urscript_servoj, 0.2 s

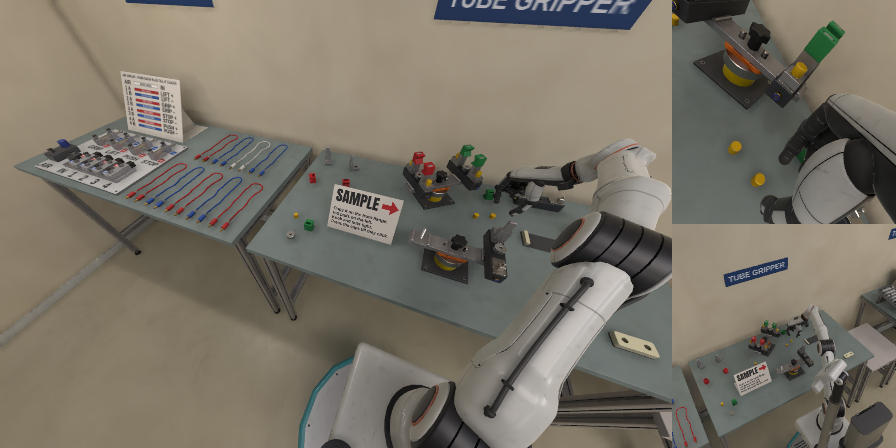R joints 23 49 51 13 82 -101, 787 -168 73, -1 0 -100, 71 70 -1, 27, tips 22 33 177, 22 101 178, 9 61 105, -14 57 94, -30 55 84. Torso joints 400. Base. Camera 15 184 643, 61 25 -76, 38 -93 0
servoj([0.4024, 0.8623, 0.8876, 0.2257, 1.4240, -1.7607])
rq_move(204)
set_thumb([0.022, 0.033, 0.177])
set_index([0.022, 0.101, 0.178])
set_middle([0.009, 0.061, 0.105])
set_ring([-0.014, 0.057, 0.094])
set_little([-0.030, 0.055, 0.084])
set_torso([0.400])
set_base([0.000, 0.000, 0.0000])

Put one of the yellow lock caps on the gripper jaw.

servoj([0.4027, 0.8534, 0.9105, 0.2390, 1.4023, -1.7668])
set_thumb([0.021, 0.033, 0.177])
set_index([0.021, 0.099, 0.178])
set_middle([0.009, 0.062, 0.105])
set_ring([-0.014, 0.058, 0.093])
set_little([-0.030, 0.056, 0.084])
set_base([0.000, 0.000, -0.0002])
